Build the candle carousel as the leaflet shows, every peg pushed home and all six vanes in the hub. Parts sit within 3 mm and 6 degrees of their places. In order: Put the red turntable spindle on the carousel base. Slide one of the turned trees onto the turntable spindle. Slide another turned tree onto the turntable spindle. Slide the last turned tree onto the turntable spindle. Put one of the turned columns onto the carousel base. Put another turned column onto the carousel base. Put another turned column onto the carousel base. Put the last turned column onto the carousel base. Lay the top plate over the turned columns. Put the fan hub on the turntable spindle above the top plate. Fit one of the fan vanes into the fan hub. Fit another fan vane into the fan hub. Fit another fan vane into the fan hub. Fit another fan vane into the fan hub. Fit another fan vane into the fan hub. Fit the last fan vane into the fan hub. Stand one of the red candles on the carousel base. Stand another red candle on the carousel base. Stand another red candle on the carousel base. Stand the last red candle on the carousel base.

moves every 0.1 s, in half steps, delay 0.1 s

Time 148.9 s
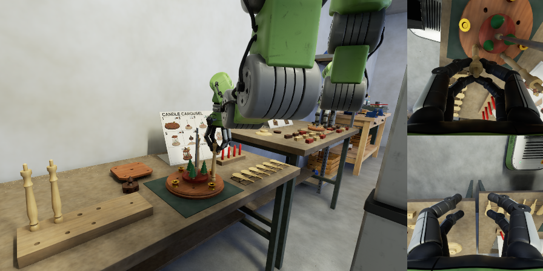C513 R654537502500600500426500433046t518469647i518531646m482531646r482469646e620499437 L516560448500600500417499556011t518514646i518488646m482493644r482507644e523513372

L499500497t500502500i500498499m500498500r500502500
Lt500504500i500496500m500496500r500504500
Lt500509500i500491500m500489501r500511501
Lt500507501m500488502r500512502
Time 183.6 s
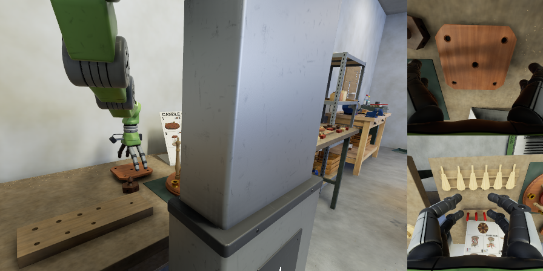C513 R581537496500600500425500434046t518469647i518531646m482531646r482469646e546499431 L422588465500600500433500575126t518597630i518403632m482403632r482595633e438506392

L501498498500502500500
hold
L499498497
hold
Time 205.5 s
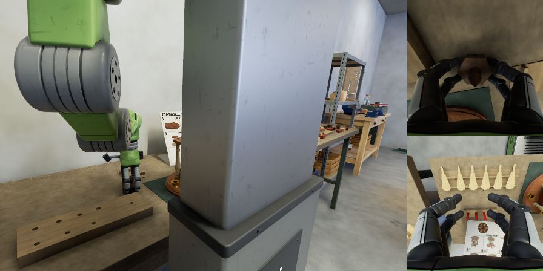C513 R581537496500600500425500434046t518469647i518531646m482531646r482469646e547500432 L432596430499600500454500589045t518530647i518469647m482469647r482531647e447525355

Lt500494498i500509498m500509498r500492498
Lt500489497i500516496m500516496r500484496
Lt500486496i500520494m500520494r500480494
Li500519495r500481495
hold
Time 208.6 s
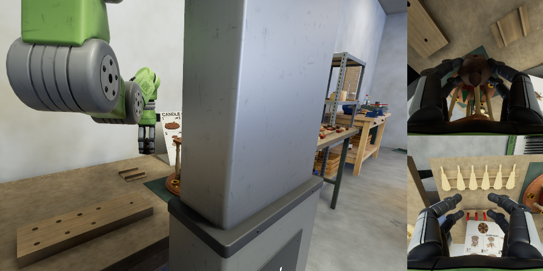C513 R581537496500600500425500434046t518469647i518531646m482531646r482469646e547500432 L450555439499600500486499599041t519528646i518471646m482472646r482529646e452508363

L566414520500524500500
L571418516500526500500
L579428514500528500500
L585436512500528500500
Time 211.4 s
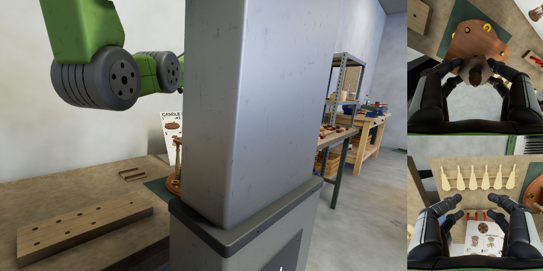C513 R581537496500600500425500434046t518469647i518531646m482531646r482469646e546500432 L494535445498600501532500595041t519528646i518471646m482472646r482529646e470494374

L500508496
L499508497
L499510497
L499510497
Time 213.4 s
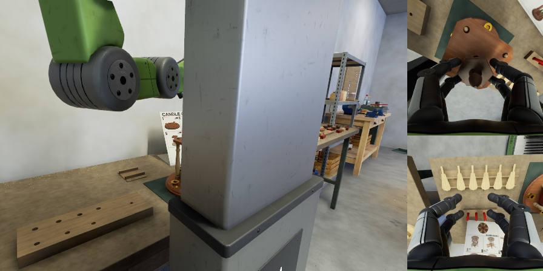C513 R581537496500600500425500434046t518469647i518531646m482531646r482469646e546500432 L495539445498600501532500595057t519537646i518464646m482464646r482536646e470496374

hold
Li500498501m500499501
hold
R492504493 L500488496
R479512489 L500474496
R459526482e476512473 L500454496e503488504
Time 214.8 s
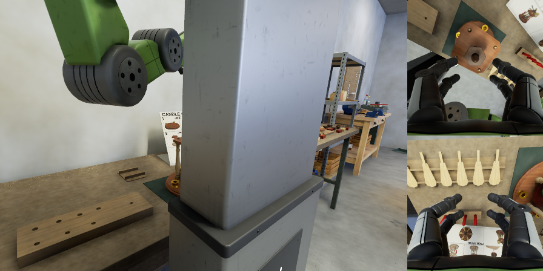C513 R550558485501600500425501434046t518469647i518531646m482531646r482469646e530518412 L495515445498600501532500595063t519539646i518461647m482461647r482538646e471477376

R428550470e488510475 Le503496504
R436540475
R449536477
R461526483
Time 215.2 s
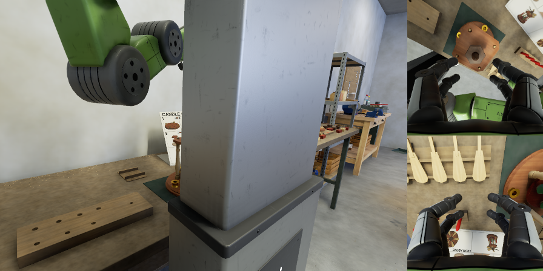C513 R535568480501600500425500434046t518469647i518531646m482531646r482469646e527522404 L495513445498600501532500595063t519539646i518461647m482461647r482538646e471477376

R473518487
R484508491
Re500512500 Le502498501
hold
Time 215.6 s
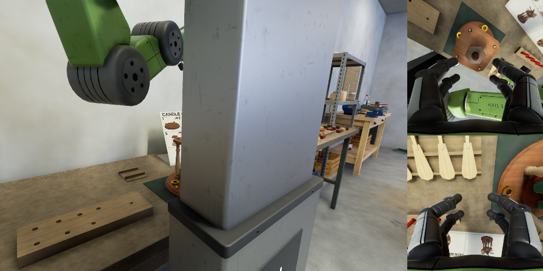C513 R530572478500600500425500434046t518469647i518531646m482531646r482469646e527524402 L495513445498600501532500595063t519539646i518461647m482461647r482538646e471477376

hold
hold
R499500497
hold
B498496500
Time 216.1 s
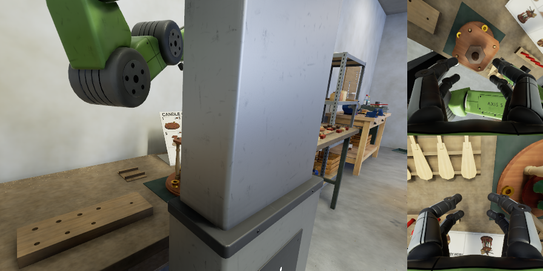C513 R530572478500600500425500434046t518469647i518531646m482531646r482469646e527524402 L495513445498600501532500595063t519539646i518461647m482461647r482538646e471477376

B494488500
B489479501
B485471501
B481464501
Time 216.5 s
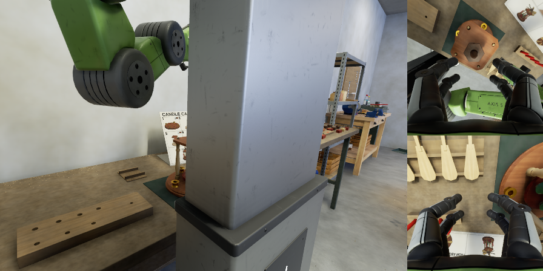C513 R535571479501600500425500434046t518469647i518531646m482531646r482469646e535524404 L500513446498600501532499595063t519539646i518461647m482461647r482538646e479477378

B477458501
B474452501
B472447501
B470443501
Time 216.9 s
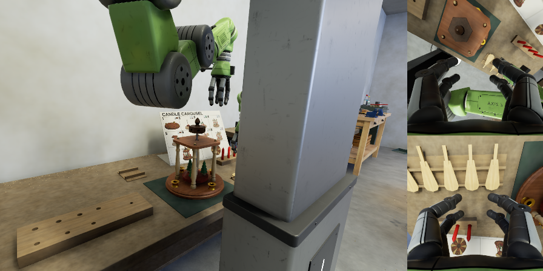C513 R553572483500600500425500433046t518469647i518531646m482531646r482469646e549524408 L518513450498600501532500595063t519539646i518461647m482461647r482538646e494477381

B469441501
B468440501
B468439501
B468440502
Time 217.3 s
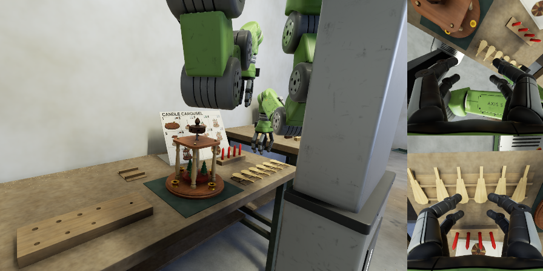C513 R582572491500600500426500433046t518469647i518531646m482531646r482469646e582524416 L547513458498600501532500595063t519539646i518461647m482461647r482538646e526477390

B469442502
B471445501
B473450501
B476455501
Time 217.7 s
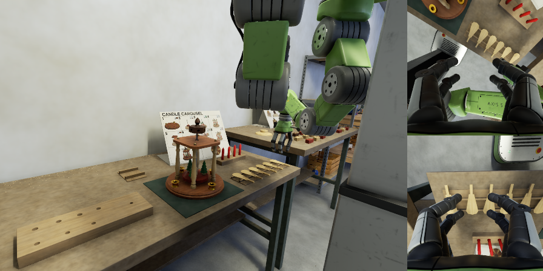C513 R607572497500600500426500433046t518469647i518531646m482531646r482469646e607524422 L573513464498600501531500595063t519539646i518461647m482461647r482538646e551477396

B479461501
B484468500
B488476500
B492484500
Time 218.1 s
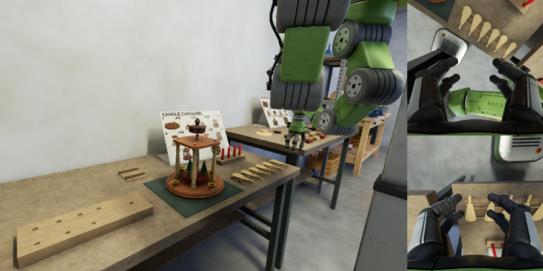C513 R624572502500600500426500433046t518469647i518531646m482531646r482469646e622524426 L589513468498600501531500595063t519539646i518461647m482461647r482538646e566477399

hold
hold
hold
L477500503501496498500 B500500500
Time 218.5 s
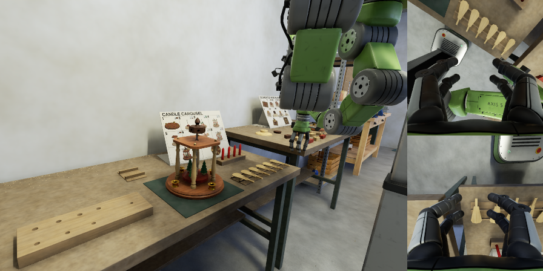C513 R626572502500600500426500433046t518469647i518531646m482531646r482469646e624524427 L592513469498600501531500595063t519539646i518461647m482461647r482538646e568477400

L463500513499490497500
L436500524499482497500
L413500529499478497500
L390502528499474497500
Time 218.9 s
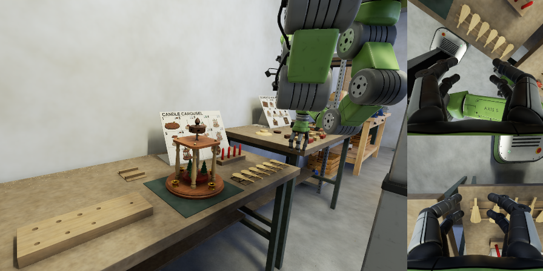C513 R627572503500600500426500433046t518469647i518531646m482531646r482469646e624524427 L582513473500600501523500597063t519539646i518461647m482461647r482538646e562477403

L382502523500474500500
L380500518500472500500
L383502512502472501500
L383502508502472501500
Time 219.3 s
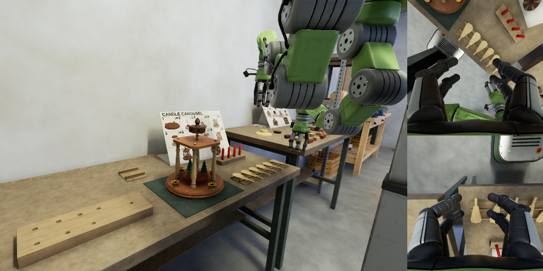C513 R626572503500600500426500433046t518469647i518531646m482531646r482469646e624524427 L558514478501600500504500600063t519539646i518461647m482461647r482538646e552477406

L383502501501474503500
L382500493499474502500
L382502486500474500500
L382502477502472501500
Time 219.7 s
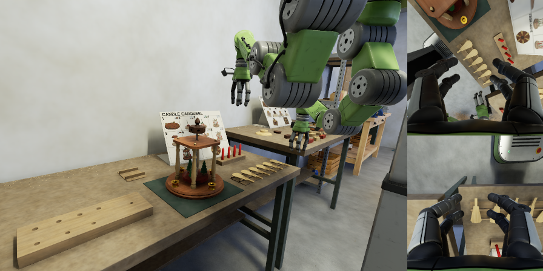C513 R626572503500600500426500433046t518469647i518531646m482531646r482469646e624524427 L534514479501600500485501599063t519539646i518461647m482461647r482538646e542477407

L384500469501472503500
L386500461499474502500
L388500458500474500500
L389498452500474500500
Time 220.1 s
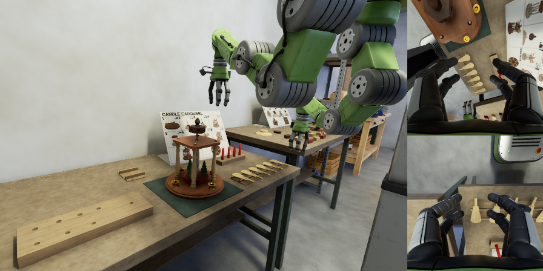C513 R626572503500600500426500433046t518469647i518531646m482531646r482469646e624524427 L510515473501600500466500594063t519539646i518461647m482461647r482538646e532478404

L391498448499472502500
L394498443499472502500
L397500438501474503500
L400500433501474503500
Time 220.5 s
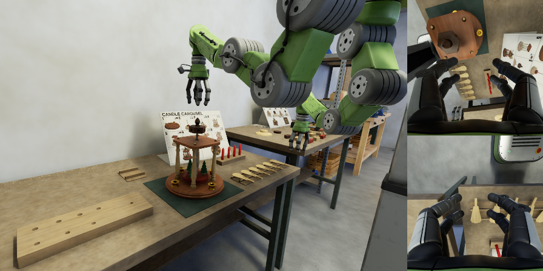C513 R626572503500600500426500433046t518469647i518531646m482531646r482469646e624524427 L488515463501600500448501586063t519539646i518461647m482461647r482538646e522478399

L403500427499474502500
L408498423500472500500
L411500418500472500500
L415502414499474502500
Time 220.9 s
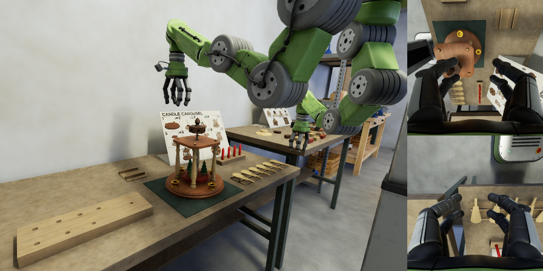C513 R626572503500600500426500433046t518469647i518531646m482531646r482469646e624524427 L468515449501600501433500574063t519539646i518461647m482461647r482538646e514478392

L420506409499474502500
L428512407499474502500
L435518404500474500500
L441524400500474500500
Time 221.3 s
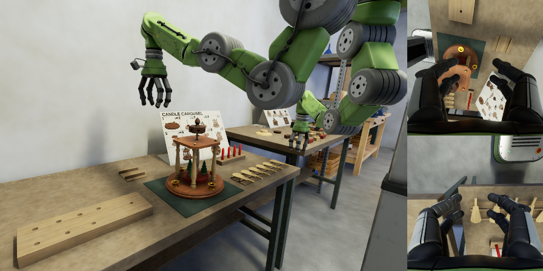C513 R626572503500600500426500433046t518469647i518531646m482531646r482469646e624524427 L453516433500600501422500562063t519539646i518461647m482461647r482538646e509480386

L448530397498474499500
L456536395497474501500
L461540393499474502500
L470544394499474502500e500532452
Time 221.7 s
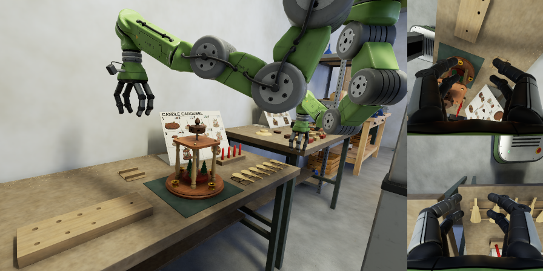C513 R626572502500600500426500433046t518469647i518531646m482531646r482469646e624524427 L441524410501600500410500545063t519539646i518461647m482461647r482538646e505487375

L476548392500474500500e503528454
L482550393498476499500
L488552395497476501500
L494550400499476502500
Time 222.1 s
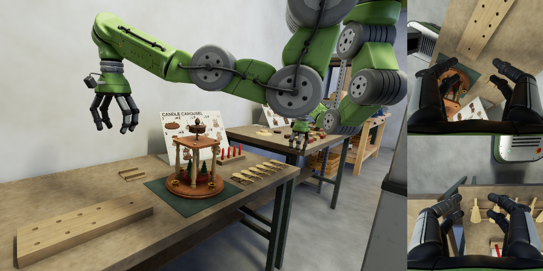C513 R626572502500600500426500433046t518469647i518531646m482531646r482469646e624524427 L435534388501600501404501528063t519539646i518461647m482461647r482538646e506493365

L498548409500478500500
L500542422500482500500
L501534436497486501500
L503524454497490501500
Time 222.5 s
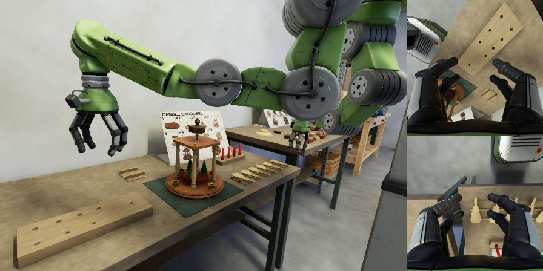C513 R626572502500600500426500433046t518469647i518531646m482531646r482469646e624524427 L434542372501600501401500515063t519539646i518461647m482461647r482538646e508499359

L504516468499492502500
L504508484500496500500
hold
hold
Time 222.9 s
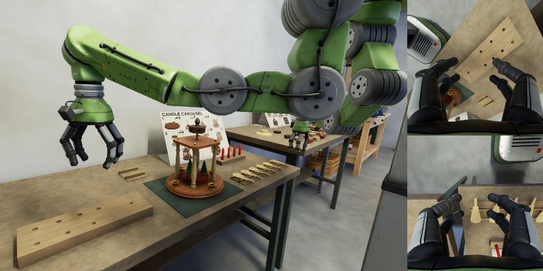C513 R626572502500600500426500433046t518469647i518531646m482531646r482469646e624524427 L435546365500600500400500509063t519539646i518461647m482461647r482538646e509502357

hold
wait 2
L504498500
hold
hold
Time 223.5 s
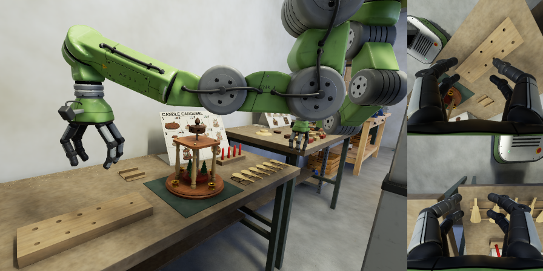C513 R626572502500600500426500433046t518469647i518531646m482531646r482469646e624524427 L435546365500600500400500509063t519539646i518461647m482461647r482538646e509502357

hold
R493502501500490500500
R483502502499476502500
R462502502499458502500
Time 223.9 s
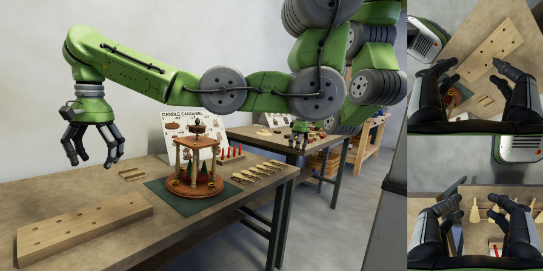C513 R624572503500600499431500427046t518469647i518531646m482531646r482469646e624524427 L435546365500600500400500509063t519539646i518461647m482461647r482538646e509502357

R444502501502444501500
R432504499502434501500
R427506496500432500500
R425506490500430500500
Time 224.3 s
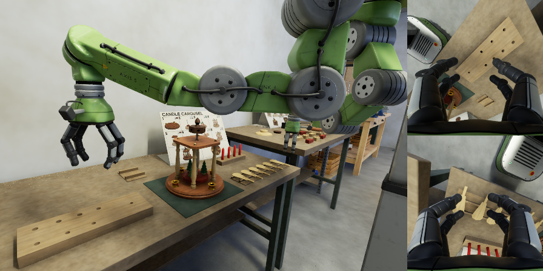C513 R611573503500600500468500405046t518469647i518531646m482531646r482469646e622524428 L435546365500600500400500509063t519539646i518461647m482461647r482538646e509502357

R424508485499430502500
R424510480501430503500
R428510478501430503500
R436510475499430502500
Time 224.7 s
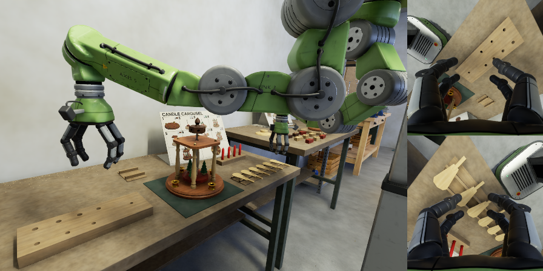C513 R595575499501600500518499402046t518469647i518531646m482531646r482469646e620523428 L435546365500600500400500509063t519539646i518461647m482461647r482538646e509502357

R443508475499430502500
R446510474501430503500
R447512472501432503500
R446512470499432502500
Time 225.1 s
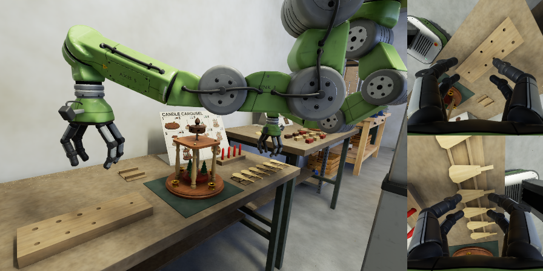C513 R585577495500600500558499419046t518469647i518531646m482531646r482469646e619523427 L435546365500600500400500509063t519539646i518461647m482461647r482538646e509502357

R444512469499430502500
R442512465499430502500
R443514463502430501500
R442514460501430503500
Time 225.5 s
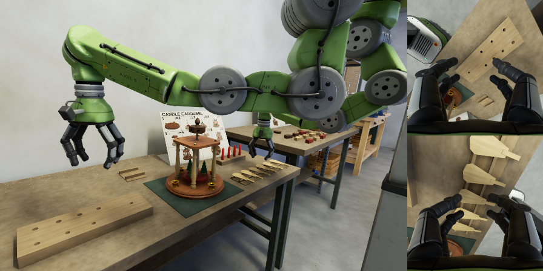C513 R571580488501600500593499462046t518469647i518531646m482531646r482469646e617522427 L435546365500600500400500509063t519539646i518461647m482461647r482538646e509502357

R442514460499430502500
R442514460499432502500
R442514460499432502500e484494505 L502498501
R442516460499430502500e482494504
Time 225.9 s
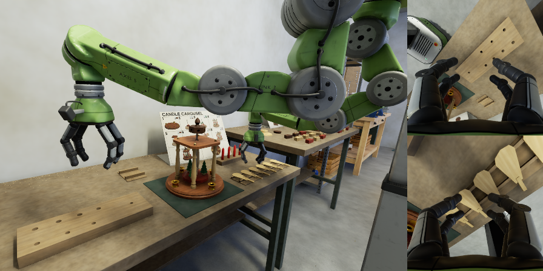C513 R559583480501600500599499511046t518469647i518531646m482531646r482469646e614522427 L435546365501600500400501509063t519539646i518461647m482461647r482538646e509502357

R444514461499430502500e479496504
R451514465501434503500e479500504
R457510471501442503500e482498504
R467512477499454502500e484500505
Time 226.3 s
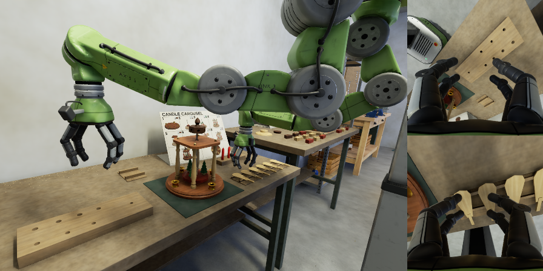C513 R548586473501600500584499555046t518469647i518531646m482531646r482469646e610521428 L435546366500600500400500509063t519539646i518461647m482461647r482538646e509501357

R475512484499468502500e486502504
R485516489499484502500e490504501
R491518492e495504502
R497512496
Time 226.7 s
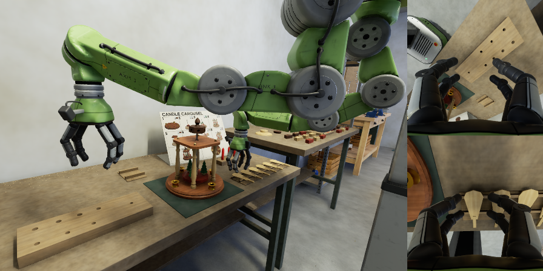C513 R543590470501600500574499567046t518469647i518531646m482531646r482469646e608522429 L435546366500600500400500509063t519539646i518461647m482461647r482538646e509502357

hold
hold
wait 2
R504500500
R506500501
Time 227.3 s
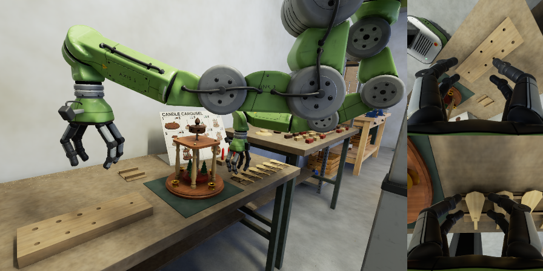C513 R543590470501600500575500566046t518469647i518531646m482531646r482469646e608522429 L435546366501600500400500509063t519539646i518461647m482461647r482538646e509502357

hold
hold
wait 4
R503512499
R501526498
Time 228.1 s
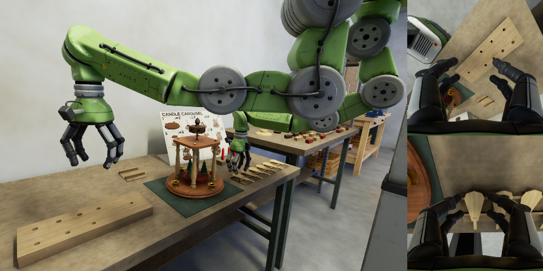C513 R543591470500600500575500566046t518469647i518531646m482531646r482469646e608522429 L435546366500600500400500509063t519539646i518461647m482461647r482538646e509502357

R503532499
R502526501
R502516501
hold
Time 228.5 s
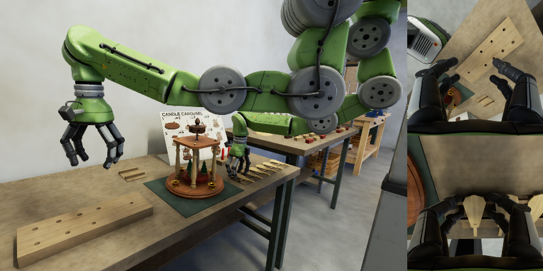C513 R543597470501600500575500566046t518469647i518531646m482531646r482469646e608524429 L435546366500600500400500509063t519539646i518461647m482461647r482538646e509502357

hold
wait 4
Rt500506500i500495500m500495500r500505500
Rt500511500i500489500m500489500r500511500
Rt500503500i500498500m500498500r500502500
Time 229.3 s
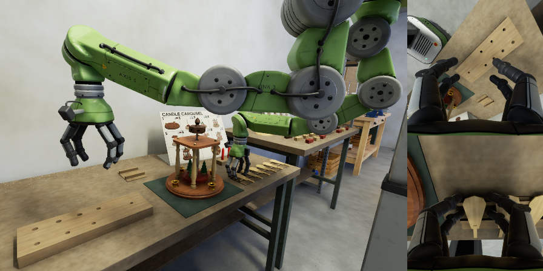C513 R543597470501600500575500566041t518472647i518529646m482529646r482471646e608524429 L435546366501600500400500509063t519539646i518461647m482461647r482538646e509502357

Rt500504499i500493499m500493499r500507499
Rt500506498i500490497m500489497r500511497
Rt500507498i500489497
Rt500507498m500489497r500511497
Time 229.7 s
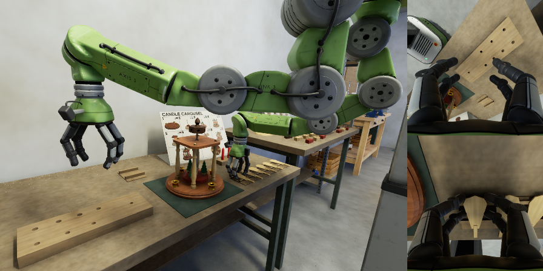C513 R543597470501600500575500566030t518477646i518523646m482524646r482476646e608524429 L435546366501600500400500509063t519539646i518461647m482461647r482538646e509502357

Rr500511497
hold
R503498499
R503488499
R503478499
R501472498
